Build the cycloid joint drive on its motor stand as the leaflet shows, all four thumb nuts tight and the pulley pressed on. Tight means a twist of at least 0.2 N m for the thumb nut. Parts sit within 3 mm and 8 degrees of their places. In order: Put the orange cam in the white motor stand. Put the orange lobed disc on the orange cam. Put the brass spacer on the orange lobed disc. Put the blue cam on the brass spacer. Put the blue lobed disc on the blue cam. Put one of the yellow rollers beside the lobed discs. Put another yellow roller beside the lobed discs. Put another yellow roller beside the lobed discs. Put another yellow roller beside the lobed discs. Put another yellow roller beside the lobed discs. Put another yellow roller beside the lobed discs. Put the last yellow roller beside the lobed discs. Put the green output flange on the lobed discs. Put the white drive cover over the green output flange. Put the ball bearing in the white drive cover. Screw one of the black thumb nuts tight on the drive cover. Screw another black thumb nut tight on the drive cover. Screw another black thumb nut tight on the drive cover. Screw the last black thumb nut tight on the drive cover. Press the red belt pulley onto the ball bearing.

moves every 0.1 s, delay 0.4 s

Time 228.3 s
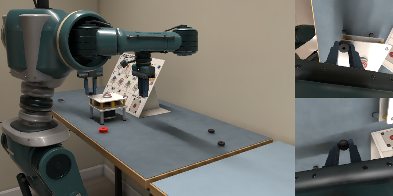C515 R496585577500600500444500583023e531523511 L435590606500600500595500531024e371537647

L501502500500547499500
L501502500500547499500
L501502500500546499500
L501502500500546499500
L501502500499547499500
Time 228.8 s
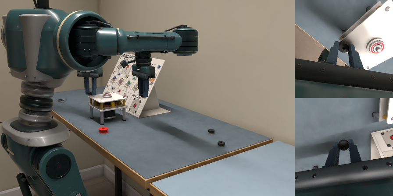C515 R496585577500600500444500583023e531523511 L434590607500600500585500447024e371536647

L501502500499547499500
L501502500500546500500
L501502500500536500500
L501502500499518499500
hold
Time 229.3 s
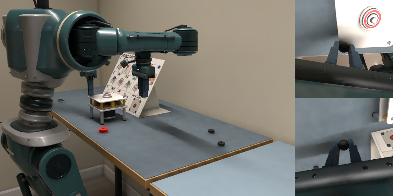C515 R496585577500600500444500583023e531523511 L434590607500600500513499401024e371535647

hold
L501502500500500500506
hold
hold
hold
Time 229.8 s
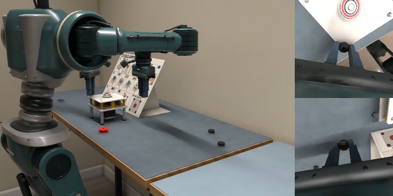C515 R496585577500600500444500583023e531523511 L435590607501600499473499404024e371534647

hold
hold
hold
L501502500499501500500
hold
L501502500500500500506
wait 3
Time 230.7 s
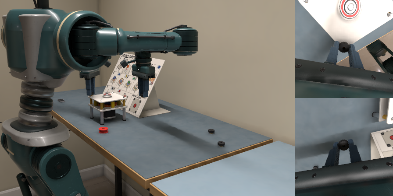C515 R496585577500600500444500583023e531523511 L435590607500600499472499404025e371534647

L501502500499500499500
hold
hold
hold
L500500500500500500514
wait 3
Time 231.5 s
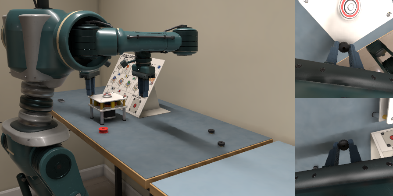C515 R496585577500600500444500583023e531523511 L435590607501600498472499404025e370534647

L500500500
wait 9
L500500500500493500500
L500500500500481500500
L500500500500472500500
L500500500500470500500
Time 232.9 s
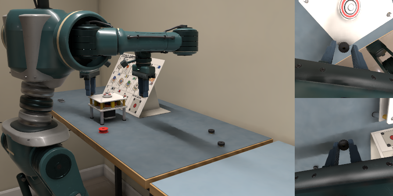C515 R497585577500600500444500583023e531523511 L435590607501600498472499404039e370534647

L500500500500470501500
L500500500500469501500
L500501500500469500500
L500501500500470500500
L500500500500470500500
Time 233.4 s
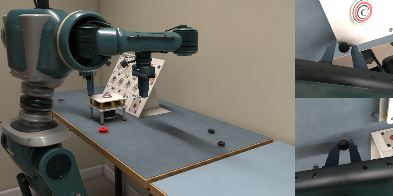C515 R497585577500600500444500583023e531523511 L434590607501600499514499401039e370535647

L500500500500470500500
L500500500499470500500
L499500500499469500500
L499500500500469501500
L500500500500470501500
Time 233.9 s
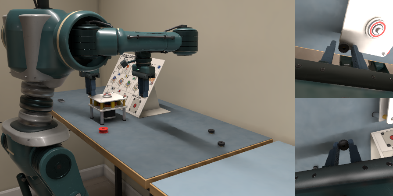C515 R497585577500600500444500583023e531523511 L434590607501600499566499425039e370537647

L501500500500470500500
L500500500500470500500
L500500500500470500500
L500500500500470500500
L500500500500469501500
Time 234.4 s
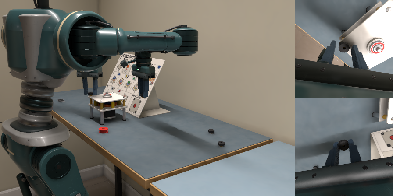C515 R497585577500600500444500583023e531523511 L434590607501600499597499474039e370539646

L500500500500470501500
L500500501500470500500
L500500500500470500500
L500500500500469500500
L500500500500469500500
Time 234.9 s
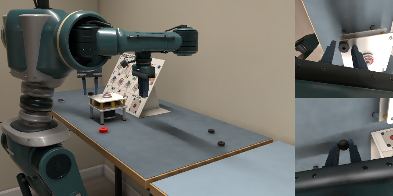C515 R497585577500600500444500583023e531523511 L434590606501600500595499531039e370541646

L500500500499470500500
L500500500499470500500
L500500500500470501500
L501500500500477501500
L501500500500489500500
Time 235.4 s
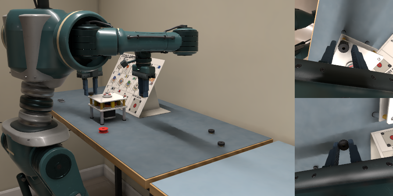C515 R497585577500600500444500583023e531523511 L435590607501600500562499578039e370543645

hold
L499500499500500500500
hold
hold
hold
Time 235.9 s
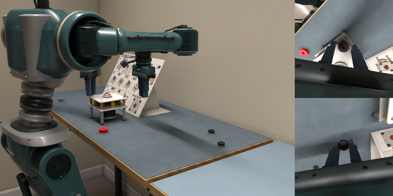C515 R497585577500600500444500583023e531523511 L435590607500600500528500596039e370544645

hold
L500500500500500500497
hold
L500500500500500500497
hold
L500500500500500500497
hold
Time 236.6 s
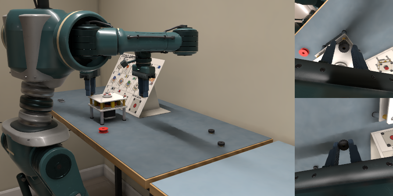C515 R497585577500600500444500583023e531523511 L435590606500600500528500596036e370544645

L500500500500500500497
hold
L500500500500500500497
hold
L500500500500500500497
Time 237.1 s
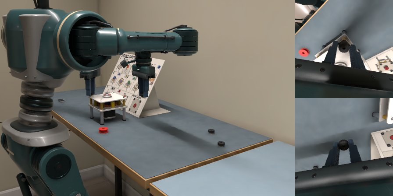C515 R497585577500600500444500583023e531523511 L435590606500600500528500596027e370544645

hold
L500500500500500500497
hold
L500500500500500500497
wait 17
L500500500500504500500
L500500500500510500500
L500500500500514500500
L500500500500515500500
L500500500500515500500
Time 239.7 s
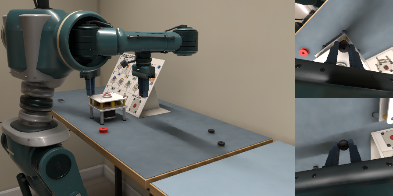C515 R497585577500600500444500583023e531523511 L435590606500600500528500596025e370544645

L500500500500515500500
L500500500500515499500
L500500500500515499500
L500500500500515500500
L500500500500515500500
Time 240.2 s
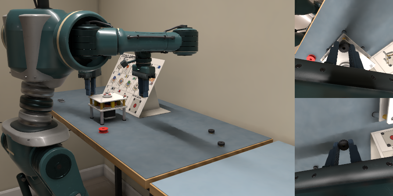C515 R497585577500600500444500583023e531523511 L435590606500600500553500585025e371543645

L499500500501515500500
L499500500501515500500
L500500500500515500500
L500500500500515500500
L500500500500515500500
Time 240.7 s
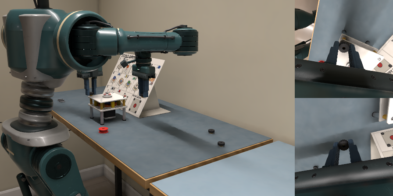C515 R497585577500600500444500583023e531523511 L435590606501600500575500567025e370543645

L500500500500515500500
L500500500500515500500
L500500500500515500500
L500500500500512500500
hold
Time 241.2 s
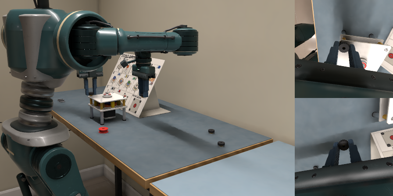C515 R497585577500600500444500583023e531523511 L435590606500600500591500542025e370542645

hold
hold
L500500500500508499500
L500500500500521499500
L500500500500530500500
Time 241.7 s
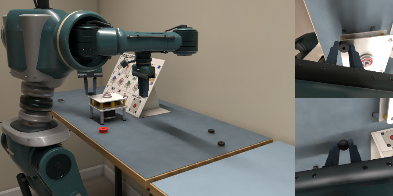C515 R497585577500600500444500583023e531523511 L434590606500600500597500524025e370542646

L500500500500533500500
L500500500500534499500
L500500500500534499500
L500500500500533500500
L500500500500533500500
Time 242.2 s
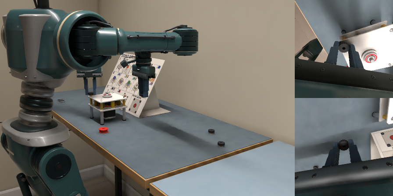C515 R497585577500600500444500583023e531523511 L434590607501600500600499490025e370541646

L500500500500534499500
L500500500500534499500
L500500500500533500500
L500500500500533500500
L500500500500534499500
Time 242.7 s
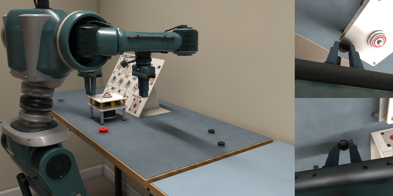C515 R497585577500600500444500583023e531523511 L434590607501600499574499433025e370539646

L500500500500534499500
L500500500500533499500
L500500500500526500500
L500500500501512500500
hold
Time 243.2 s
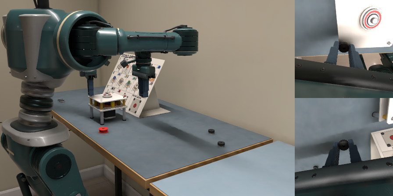C515 R497585577500600500444500583023e531523511 L434590607501600498519498402025e370538646

L500500500500500500500
hold
hold
L500500500500500500514
hold
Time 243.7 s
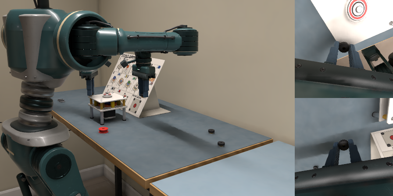C515 R497585577500600500444500583023e531523511 L434590607501600499489499401025e370538646

hold
hold
hold
hold
hold
hold
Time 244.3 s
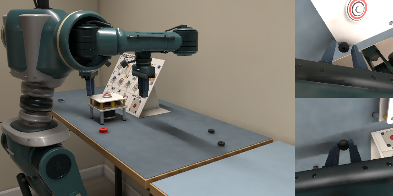C515 R497585577500600500444500583023e531523511 L434590607501600499489499401039e370538646

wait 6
L500500500500493500500
L500500500500481500500
L500500500500472500500
L500500500500470500500
L500500500500470501500
L500500500500469501500
L500500500500469500500
L500500500500470500500
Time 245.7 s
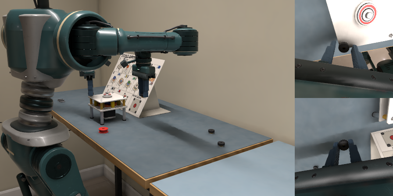C515 R497585577500600500444500583023e531523511 L434590607501600499526499403039e370539646

L500500500499470500500
L500500500499470500500
L500500500500470501500
L499500500500470501500
L500500500500470500500
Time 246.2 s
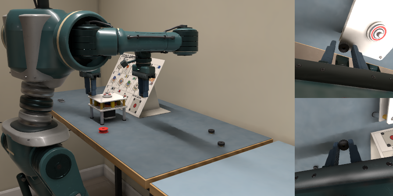C515 R497585577500600500444500583023e531523511 L434590607501600499575498433039e370541646

L500500500500469500500
L500500500500469500500
L500500500500470500500
L500500500500470501500
L501500500500470501500
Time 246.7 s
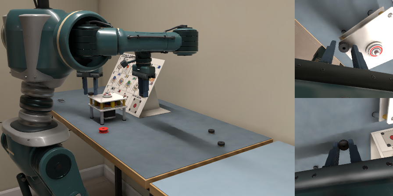C515 R497585577500600500444500583023e531523511 L434590607501600499599499485039e370543645

L501500500500470500500
L500500500500470500500
L499500500500470500500
L500500500500469500500
L500500499499469500500
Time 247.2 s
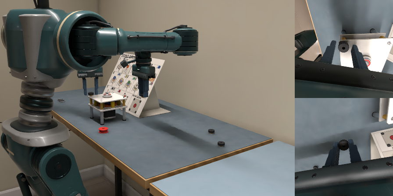C515 R497585577500600500444500583023e531523511 L435590606501600500591499542039e370545645

L500501499499470501500
L500500500500470501500
L500500501500470500500
L499500500500470500500
L500500500500477500500
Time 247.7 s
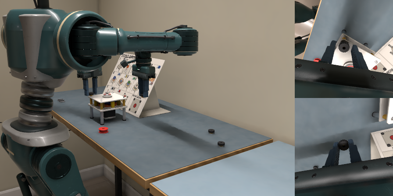C515 R497585577500600500444500583023e531523511 L435590606500600499553500585039e370547644

L500500500500489500500
hold
L500500500
hold
hold
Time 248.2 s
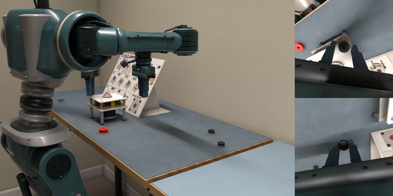C515 R497585577500600500444500583023e531523511 L435590606500600500511500599039e370549643

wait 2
L501500500500500500497
hold
L500500500500500500497
hold
L500500500500500500497
hold
L500500500500500500497
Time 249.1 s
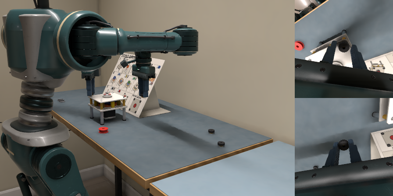C515 R497585577500600500444500583023e531523511 L435590606500600500511500599033e370549643

hold
L500500500500500500497
hold
L500500500500500500497
hold
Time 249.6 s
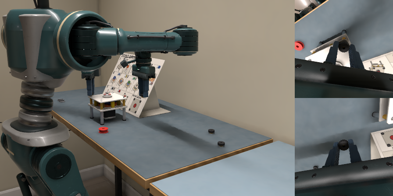C515 R497585577500600500444500583023e531523511 L435590606500600500511500599027e370549643

L500500500500500500497
hold
hold
L500500500500500500497
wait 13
L500500500500509500500
L500500500500525500500
L500500500500535500500
L500500500500538500500
L500500500500539499500
L500500500500540499500
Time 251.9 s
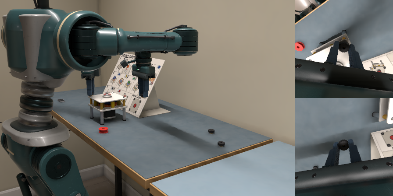C515 R497585577500600500444500583023e531523511 L435590606500600500522500598025e370548644

L500500500501539500500
L500500500501539499500
L500500500500539499500
L500500500500539500500
L500500500500539500500
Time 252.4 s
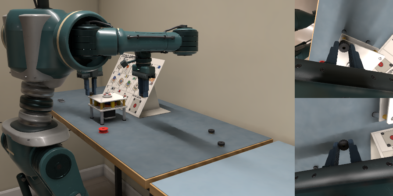C515 R497585577500600500444500583023e531523511 L435590606500600499582500558025e370546644

L500500500500539499500
L500500500500539499500
L500500500500540499500
L500500500500540499500
L500500500500539499500
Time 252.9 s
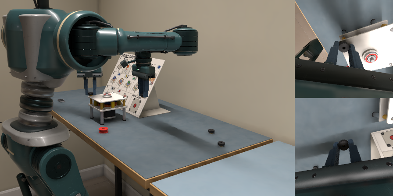C515 R497585577500600500444500583023e531523511 L434590606501600499599499487025e370544645

L500500500500539499500
L500500500500539499500
L500500500500539499500
L500500501500539500500
L500500501500539500500
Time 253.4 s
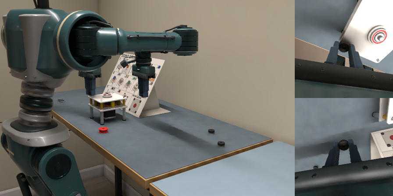C515 R497585577500600500444500583023e531523511 L434590607501600499564498423025e370542645

L500500500500530499500
L500500500500515499500
hold
hold
L500500500500500500514
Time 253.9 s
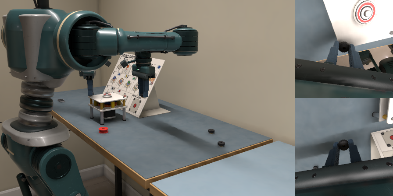C515 R497585577500600500444500583023e531523511 L434590607500600498497498400025e370540646

hold
hold
hold
hold
hold
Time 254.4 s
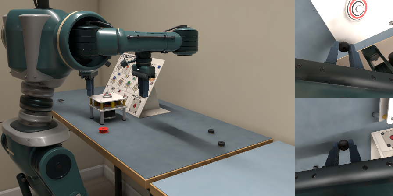C515 R497585577500600500444500583023e531523511 L434590607501600498489498401033e369540646

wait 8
L500500500500493500500
L500500500500481500500
L500500500500472500500
L501500500500470500500
L501500500500470501500
L500500500500470501500
